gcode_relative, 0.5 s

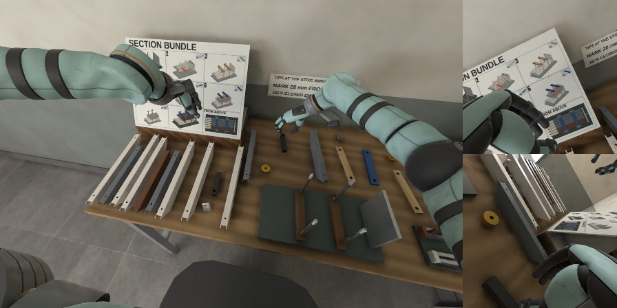R 623 -75 81, 16 2 -99, -13 99 0, 30, tips 13 18 104, 17 61 106, 4 61 105. L 492 191 237, 12 -32 -94, -97 -23 -5, 16, tips 13 -25 104, 17 -53 105, 3 -53 105. Base. Head 12 46. Camera 125 17 547, 60 14 -78, 20 -98 -2

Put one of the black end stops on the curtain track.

T1 G91 G1 X5.5 Y1.3 Z-26.6 A0.0 B0.0 C0.0 S29.9
T2 G91 G1 X0.0 Y0.3 Z-0.1
